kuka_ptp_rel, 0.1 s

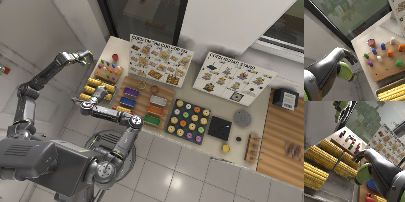R joints 60 7 -83 108 11 -101 86, 448 70 76, 21 2 -98, 98 -1 21, 53, tips 15 13 124, 23 80 125, 6 81 125, -10 40 66, -21 39 60. L joints 63 40 -54 83 48 -69 35, 633 237 118, 3 -7 -100, -100 2 -3, 27, tips 15 -26 124, 24 -67 125, 6 -68 125, -10 -40 66, -21 -39 59. Torso joints 354. Base. Camera 238 -374 1159, 25 9 -96, 34 -94 0

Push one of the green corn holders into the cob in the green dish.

R: PTP_REL {A1 -0.46, A2 0.20, A3 -1.33, A4 -0.82, A5 -0.66, A6 1.25, A7 1.02}
R: GRIP(53.1)
L: PTP_REL {A1 -0.06, A2 0.01, A3 -0.01, A4 -0.02, A5 -0.02, A6 0.08, A7 0.00}
L: GRIP(27.3)
